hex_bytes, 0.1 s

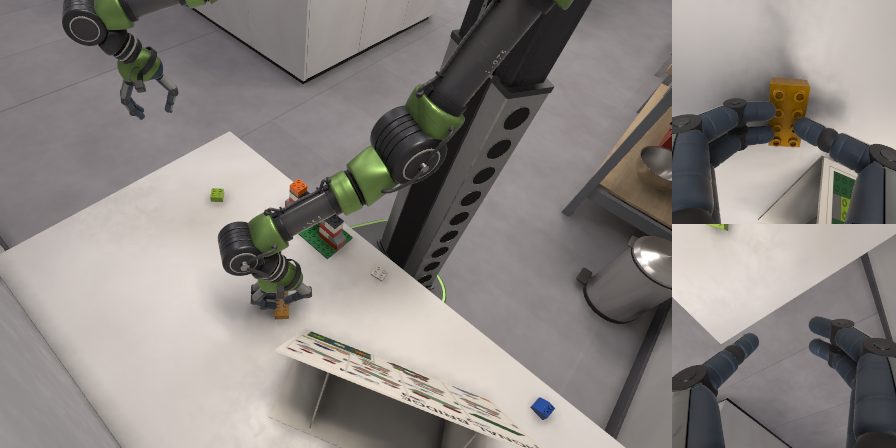R -370 666 813, 1 100 1, -94 1 -34, 46, tips 0 -33 146, 12 31 146, -12 31 146. L -33 850 408, 0 100 0, 100 0 9, 15, tips 0 17 128, 12 -15 131, -12 -15 131. Base. Camera 1629, 9 80 60, 99 -11 0

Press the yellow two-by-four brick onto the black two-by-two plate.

800800800800800800A1D8008008008008008008008008007FC7DD79482E7FB81CFFF800800800800800800800800800800800800
